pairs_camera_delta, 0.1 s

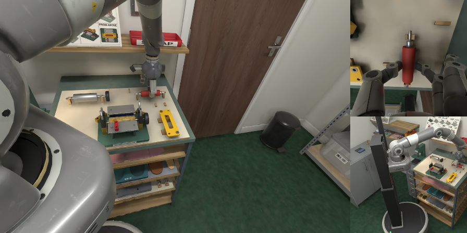R -131 -132 910, -14 74 66, -29 -67 69, 25, tips 0 -26 175, 30 102 174, 0 22 178, -30 107 171. Base. Camera 1374, 13 -74 -66

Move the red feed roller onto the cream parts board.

position x=+0 y=+1 z=+1 rotation rx=+0.1 ry=+0.0 rz=+0.0 grip=-14 thumb thumb_x=+0 thumb_y=+15 thumb_z=-5 index index_x=+0 index_y=+6 index_z=-4 middle middle_x=+0 middle_y=-24 middle_z=-10 ring ring_x=+0 ring_y=+0 ring_z=+0 | base forward=+0 left=+0 turn_left=+0.0
